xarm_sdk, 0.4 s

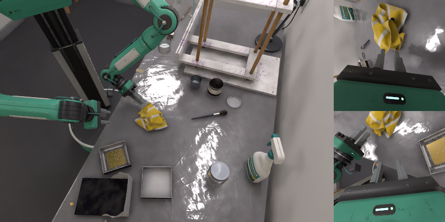R 504 70 137, -18 47 -86, 87 -34 -36, 34. L 434 251 48, 67 46 -58, -49 -32 -81, 23. Camera 1034 119 948, -47 21 -86, 43 90 -1
right.set_servo_cartesian([504.0, 69.8, 136.7, -157.2, -20.3, 60.6])
right.set_gripper_position(261)
left.set_servo_cartesian([433.6, 250.8, 48.4, -125.6, 0.9, -55.8])
left.set_gripper_position(178)

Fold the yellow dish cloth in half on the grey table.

right.set_servo_cartesian([504.0, 70.1, 136.5, -157.1, -20.3, 60.6])
left.set_servo_cartesian([439.2, 255.4, 41.3, -124.6, 0.7, -56.0])
